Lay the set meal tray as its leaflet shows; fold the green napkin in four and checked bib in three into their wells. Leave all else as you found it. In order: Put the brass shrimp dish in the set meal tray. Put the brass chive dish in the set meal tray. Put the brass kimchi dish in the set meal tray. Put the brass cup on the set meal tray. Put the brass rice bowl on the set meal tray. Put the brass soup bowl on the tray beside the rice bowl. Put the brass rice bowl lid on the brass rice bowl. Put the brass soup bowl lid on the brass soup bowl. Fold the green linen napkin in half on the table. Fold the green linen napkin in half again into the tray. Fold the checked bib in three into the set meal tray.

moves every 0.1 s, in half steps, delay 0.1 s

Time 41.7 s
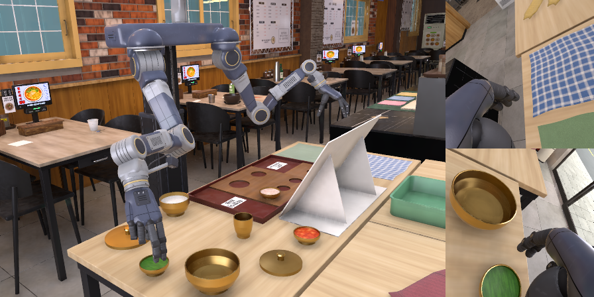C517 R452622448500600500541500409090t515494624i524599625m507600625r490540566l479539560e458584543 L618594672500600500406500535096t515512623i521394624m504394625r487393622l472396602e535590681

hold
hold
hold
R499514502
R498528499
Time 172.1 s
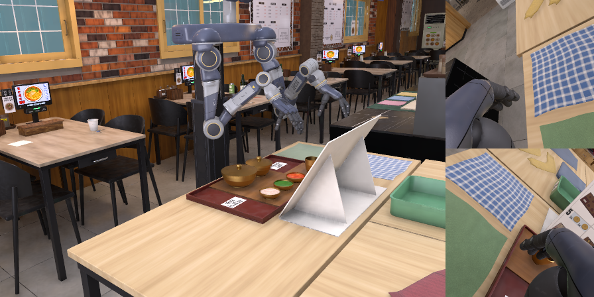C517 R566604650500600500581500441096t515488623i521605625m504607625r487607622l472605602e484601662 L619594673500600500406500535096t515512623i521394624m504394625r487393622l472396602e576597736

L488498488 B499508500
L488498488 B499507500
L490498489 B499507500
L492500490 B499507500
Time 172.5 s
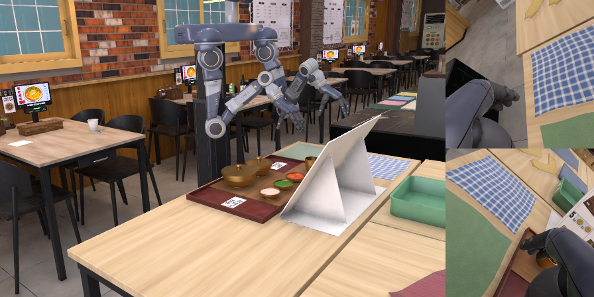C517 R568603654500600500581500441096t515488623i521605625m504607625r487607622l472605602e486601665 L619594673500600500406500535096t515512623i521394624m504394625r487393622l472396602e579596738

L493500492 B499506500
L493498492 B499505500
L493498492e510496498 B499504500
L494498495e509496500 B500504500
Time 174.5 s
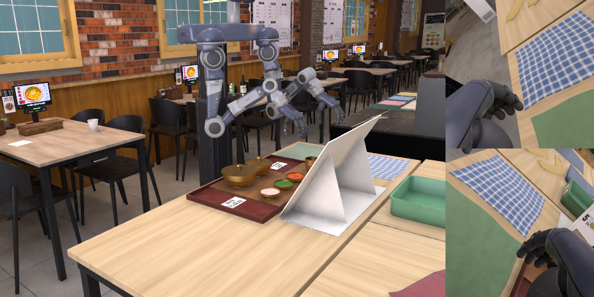C517 R574613655501600500582499443060t515510624i521584625m504585625r488586622l472587610e484601667 L615607680501600499415501553059t515490624i521417626m504415625r488415622l472410609e557601749

R513536495t500509499i500497500m500499500r500494500l500496500 L486548526500522500500t500489499i500505499m500502499r500505500l500508500
R512536497501498498500t500503500i500496500m500496500r500495500l500497500 L487548527499522497500t500499500i500504500m500504500r500503500l500501500
R511536496501498498500i500495500m500495500 L487546529499522497500t500497500m500505500r500503500l500503500
R508536497i500497500m500495500 L485546528498520499500m500504500r500502500
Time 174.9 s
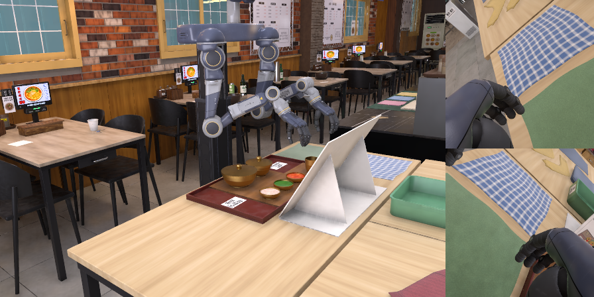C517 R577622654501600499584499445047t515517624i521579625m504580625r488579622l472580609e482601667 L613617686501600498426502567047t515483624i521422625m504420625r488421622l472418610e539600750

R505536498498498499500t500507500i500497500m500499500 L486550522500516500500t501488498i500506499
R503538499t500499500i501500500 L489552515501512498500t502474494i500513498m500505499
R502534501t500499500i501500500m500499500 L495548506501508498500t500501500i500499500m500501500
R500528500i500501500 L497540501
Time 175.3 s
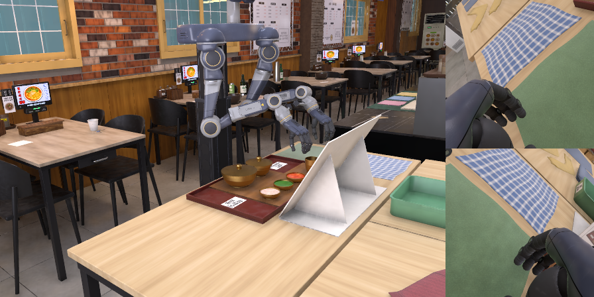C517 R578630653501600499584498446043t515519624i521576625m504578625r488578622l472579609e480601667 L610628690502600498433502575025t516468621i521431624m504424625r488422622l472420610e530597750

R498522499 L499530502
R497516501 L497520501
L497510501
hold
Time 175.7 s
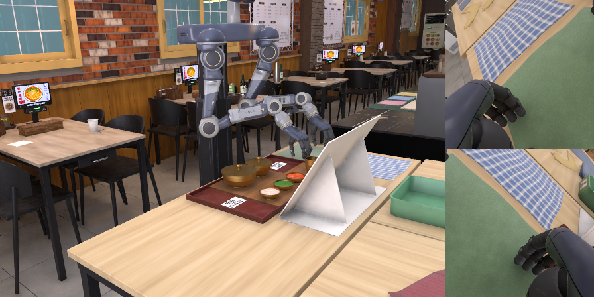C517 R578635653501600499584498446045t515517624i521577625m504576625r488578622l472579609e479601667 L610634690502600498434502575044t515482624i521423625m504423625r488422622l472420610e528597750

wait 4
L499498502
hold
hold
hold
R500502500 L499500502
R500504500 L499504502
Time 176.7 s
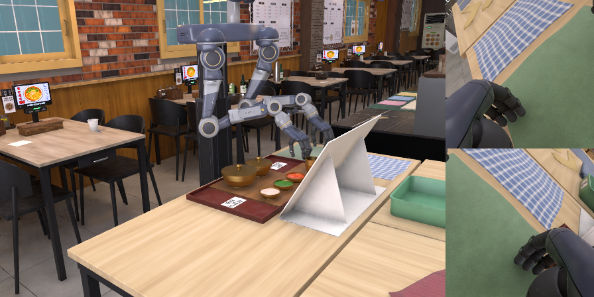C517 R578634653501600499584498446045t515517624i521577625m504576625r488578622l472579609e479601667 L610634690502600498434502575044t515483624i521423625m504423625r488422622l472420610e528597750

R497506501 L499506502
R497506501 L498506499
R499506502 L498506499
R499506502 L497506501
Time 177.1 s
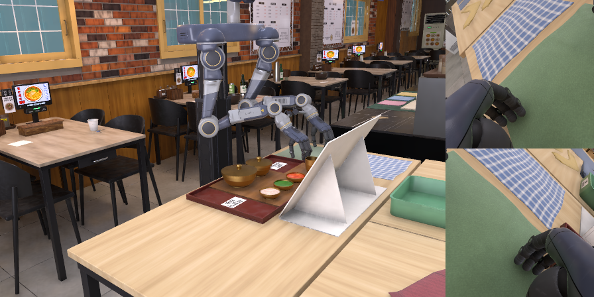C517 R578636653501600499584498446045t515517624i521577625m504576625r488578622l472579609e479601667 L610636690502600498434502575044t515483624i521423625m504423625r488422622l472420610e528596750

R497506501 L499506502
R497508501
Rt501500500
Lt499501500
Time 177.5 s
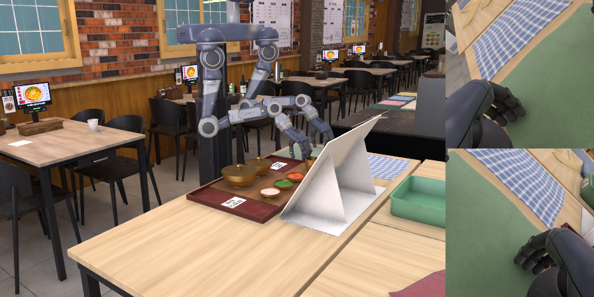C517 R578636653501600499584498446045t514517624i521577625m504576625r488578622l472579609e479601667 L610636690502600498434502575044t515482624i521423625m504423625r488422622l472420610e528596750

R498506499 Lt499502501
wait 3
Rt501504500i500496500m500496500r500495500l500496500 Lt500497500i500504500m500504500r500504500l500503500
Rt500505500i500495500m500495500 Lt500495500i500505500r500505500
Ri500495500m500495500r500494500l500495500 Lm500504500r500505500l500503500
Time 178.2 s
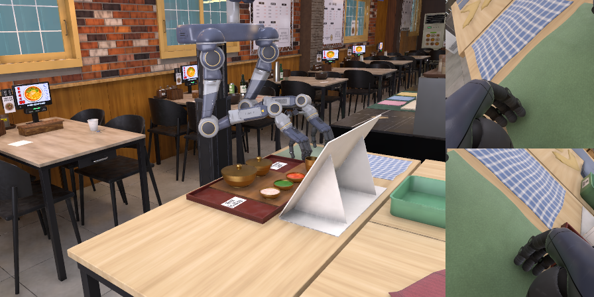C517 R578636653501600499584498446042t515517624i521574625m504573625r488574622l472576609e479601667 L610636690501600499434502575041t515482625i521426625m504426625r488425622l472422610e529597750

Ri500495500m500495500r500494500l500495500 Lt500495500i500504500m500504500r500505500l500503500
Rt500504500i500495500m500495500r500494500l500495500 L500506500i500504500m500504500r500505500l500504500
Rt501504500i500495500m500495500r500494500l500495500 L500504500t500494499i500504500m500504500r500505500
Rt501505500i500495500m500495500r500494500l501495500 Li500504500m500504500r500505500l500504500
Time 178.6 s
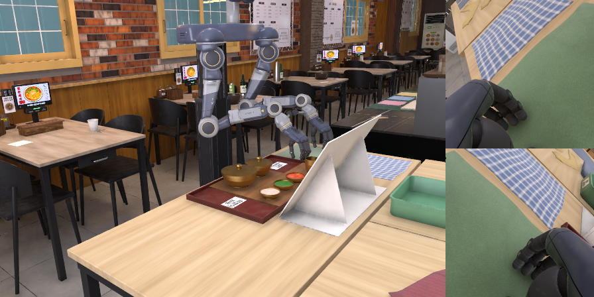C517 R578636653501600499584498446034t514519624i521568625m504567625r488567622l472571609e479601667 L610636690501600499434502575034t515480625i521431625m504431625r488431622l472426610e529597750

Rt501506500i500495500m500495500r500494500l501495500 Lt500494499i500504500m500504500r500505500l500504500
Ri500495500m500495500r500494500l500495500 Lt500496500i500504500m500504500r500505500l500504500
Rt500506500i500495500m500495500r500494500l500495500 Li500505500m500504500r500505500l500505500
Rt500506500i500495500m500495500r500494500l500495500 Lt500496500i500505500m500504500r500505500l500505500
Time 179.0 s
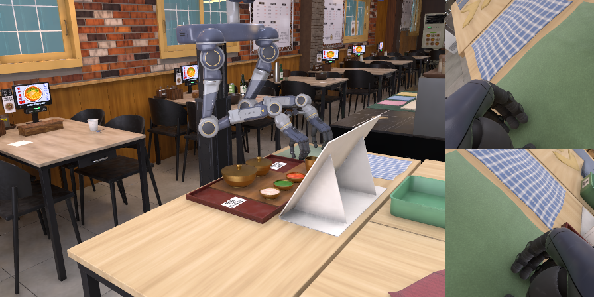C517 R578636653501600499584498446025t515522625i521562625m504561625r488560622l472564609e479601667 L610636690502600499434502575025t515476624i521436625m504435625r488437622l472431610e528597750

Rt500507500i500495500m500495500r500494500l500494500 Lt500495500i500505500m500504500r500505500l500506500
Rt500507500i500495500m500495500r500494499l500495500 Lt500495500i500505500m500504500r500505500l500506500
Rt501508500i500495500m500495500r500494499l500494500 Lt500494500i500505500m500504500r500505500l500506500
Rt501508500i500495500m500495500r500494500l500494500 Lt500494500i500505500m500504500r500505500l500506500
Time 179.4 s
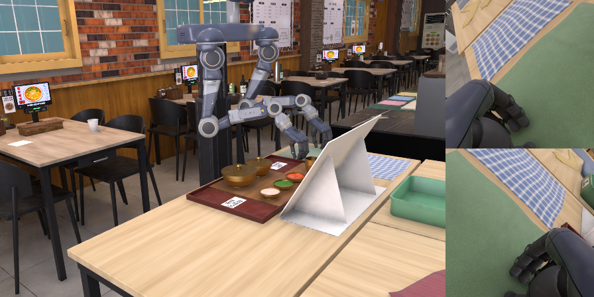C517 R578636653501600499584498446014t514527625i521556626m504555625r487553621l472558609e479601667 L610636690502600498434502575017t515474625i521442625m504440625r488444622l472438610e528596750

Rt501508500i500494500m500495500r500495500l500494500 Lt500493500i500505500m500504500r500505500l500506500
Rt500509500i500494500m500495500r500496500l500494500 Lt500493500i500505500m500504500r500506500l501506500
Rt500509499i500494499m500495500l501495500 Lt500492499i500506499m500504500r500506500l501506500
Rt500509499i500495499m500496500 Lt500492499i500506499m500505500l500506500
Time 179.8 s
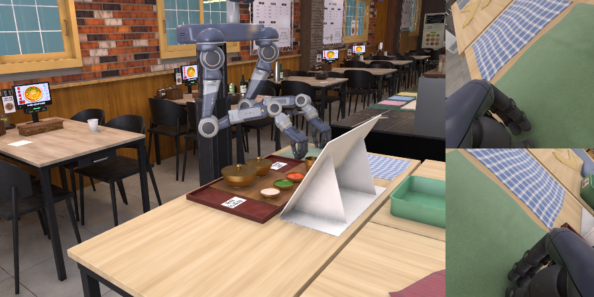C517 R578636653501600499584498446000t515534625i521549625m504549626r487547622l472550610e479601667 L610636690502600498434502575007t515468625i521448625m504445625r488450622l472446610e528596750

R500506500t500509499 L501506498t500492499i500505499m500505500l500505499
Lt500494500m500505500
R498506499t501508499 Lt500493500m500505500r500501500
Rt501509499 Lt500492499m500504500
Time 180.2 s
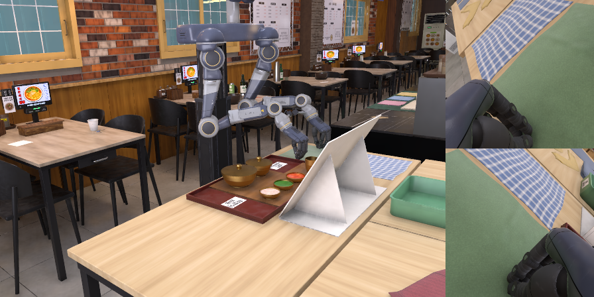C517 R578636653502600499584498446000t514538626i521548625m504548626r487547622l473549610e479601667 L610636690502600498434502575000t515464625i521452625m504451625r488453622l472451609e528597750

Rt501507498i500498499m500499499 Lt500491499
R499508497t501510496i499496498m500497498 Lt501490499
Rt502515495i499493498m500496498
Rt502515495 Lt501492497i500503499m500502499
